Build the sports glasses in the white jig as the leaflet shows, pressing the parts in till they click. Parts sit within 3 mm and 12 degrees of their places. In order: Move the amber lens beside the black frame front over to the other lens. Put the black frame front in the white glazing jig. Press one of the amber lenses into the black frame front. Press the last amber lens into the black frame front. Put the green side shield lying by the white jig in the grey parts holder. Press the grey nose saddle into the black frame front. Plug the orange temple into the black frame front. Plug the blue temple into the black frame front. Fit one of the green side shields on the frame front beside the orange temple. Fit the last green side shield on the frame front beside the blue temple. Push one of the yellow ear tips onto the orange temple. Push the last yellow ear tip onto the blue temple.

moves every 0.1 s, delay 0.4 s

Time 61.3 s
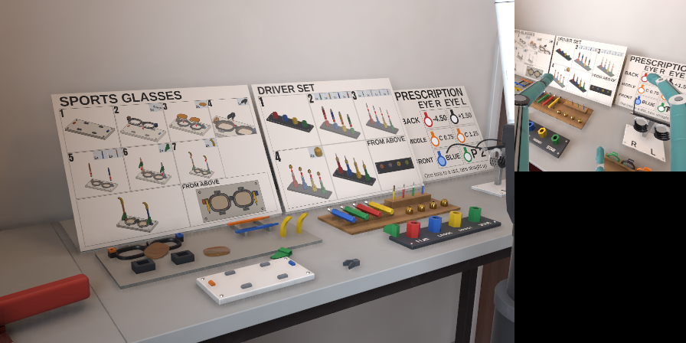C514 R640531529427536557568541561175t500404700i583548700m417548700e683539405

R499499500
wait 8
R496499499
R480499500498501499500t500506500i495497500m505497500
R461499500496501498500t500512500i490494500m510494500
R443498500494502497500t500512500i490494500m510494500
R432498499493502496500t500511500i491495500m509495500
R427499497492503496500t500511500i490495500m510495500
R425499496492503495500t500511500i490495500m510495500
R425500494492503495500t500511500i491495500m509495500e506499538
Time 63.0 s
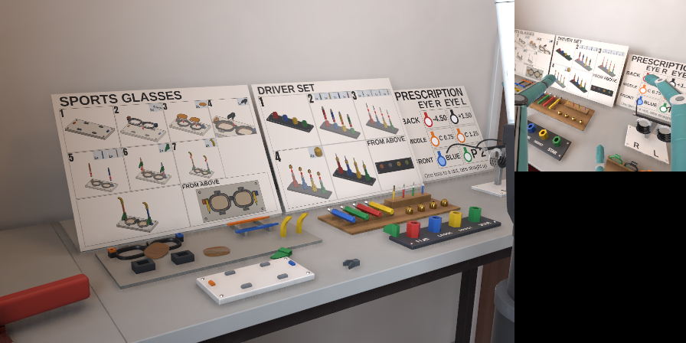C514 R636531529427538557569541560167t500410700i578545700m422545700e683539405

R425501493492503495500t500511500i491494500m509494500e503501547
R425502491491503496500t500511500i491494500m509494500e497504555
R426503489491503496500t500511500i490494500m510494500e492505562
R426505488491503495500t500511500i490495500m510495500e484507567
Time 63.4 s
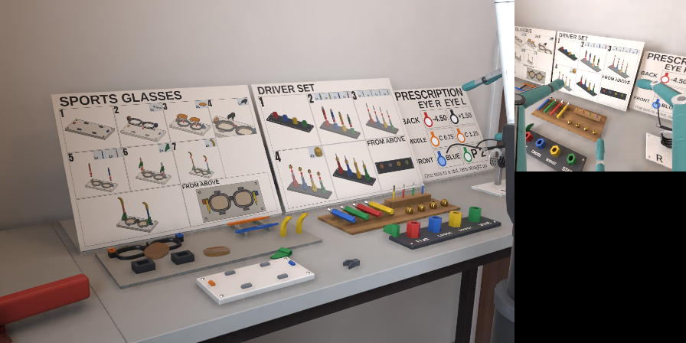C514 R614531528431546556572543554137t500426700i565538700m435538700e686538411

R427507486491504495500t500511500i490495500m510495500e474509570
R428509484491504495500t500511500i490494500m510494500e462511569
R429510483491505495500t500512498i490494500m510494500e451514565
R430513481491505494500t500512487i490494492m510494492e440517557
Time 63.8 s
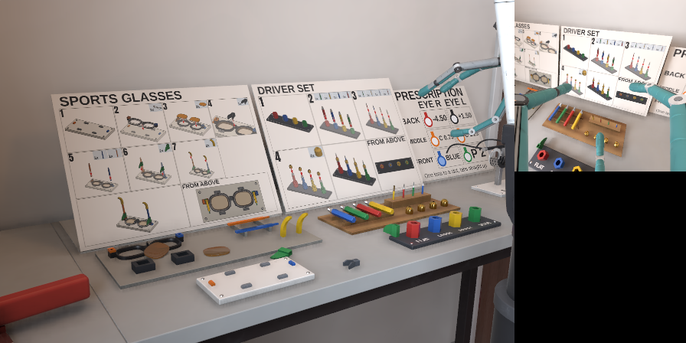C514 R591533525435554553576544548110t500440700i554531700m446531700e685539427

R431515479491504494500t500512477i490494481m510494481e431518548
R431517477491504494500t500512471i490494471m510494471e427517539
R431518475491504494500t500511481i491495476m509495476e434507541
R432518473491504495500t500511491i491495487m509495487e441495545
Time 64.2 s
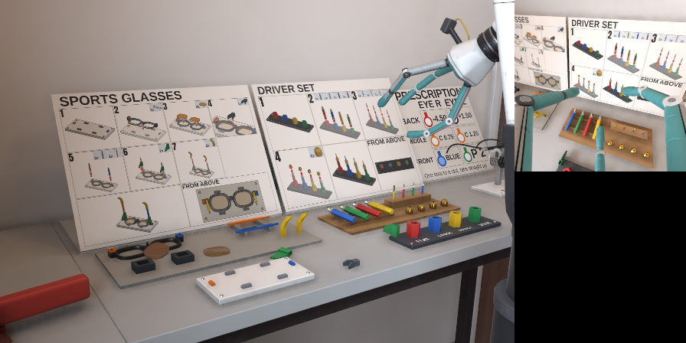C514 R569537521441563550580544540081t500454699i541524700m459524700e674543449

R433520473491505494500t500510498i491495496m509495496e447486550
R435521472491505494500t500512499i491495499m509495499e446482549
R436522470491505494500t500511500i489494500m511494500e443479545
R436522469491505494500t500502499i497498498m503498498e441477540
